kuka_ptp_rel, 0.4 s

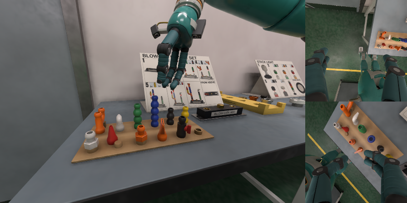R joints 89 67 -40 118 107 -93 118, 413 -121 148, -10 33 -94, 70 -65 -30, 37, tips 0 -28 145, 12 27 146, -12 27 146. L joints 143 77 -83 92 -60 110 -40, 464 245 338, 0 0 -100, 0 -100 0, 126, tips 0 75 145, 12 -74 147, -12 -74 147. Torso joints 404. Base. Head -16 15. Camera 189 -25 161, 93 -26 -26, -27 -96 0

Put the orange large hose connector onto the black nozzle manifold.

R: PTP_REL {A1 11.96, A2 -5.31, A3 -11.86, A4 -0.64, A5 -0.86, A6 -0.06, A7 1.78}
R: GRIP(37.7)
L: PTP_REL {A1 -0.10, A2 -0.02, A3 -0.05, A4 0.03, A5 -0.02, A6 -0.09, A7 -0.02}
